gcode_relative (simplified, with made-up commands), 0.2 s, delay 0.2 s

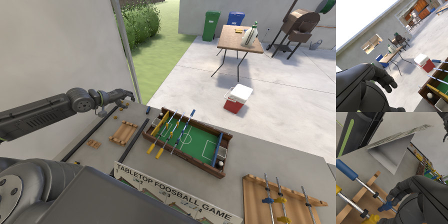R 205 -409 123, 0 0 -100, 3 100 0, 30, tips 12 18 105, 20 60 105, 5 60 105, -8 34 56, -18 33 50. L 432 358 291, 38 -14 -91, -86 32 -41, 35, tips 13 -16 104, 20 -63 106, 5 -63 105, -8 -33 56, -18 -33 50. Base. Camera 124 29 680, 62 24 -75, 36 -93 0

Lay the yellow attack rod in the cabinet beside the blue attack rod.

T1 G91 G1 X0.3 Y-0.9 Z-18.1 A0.0 B0.0 C0.0 S29.4
T2 G91 G1 X0.0 Y0.0 Z0.0 A0.0 B0.0 C0.0 S34.8
